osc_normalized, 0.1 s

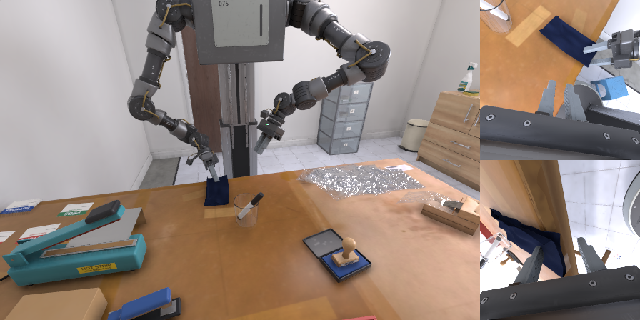R 265 -154 -7, 64 30 -71, -74 -2 -68, 57. L 312 29 146, 18 -55 -82, -93 -36 4, 16. Camera 1096 -142 518, -88 10 -46, 14 99 -4

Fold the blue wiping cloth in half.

[0.000, 0.001, 0.013, 0.000, 0.000, 0.000, -0.02, 0.000, 0.000, 0.000, 0.000, 0.000, 0.000, 0.70]
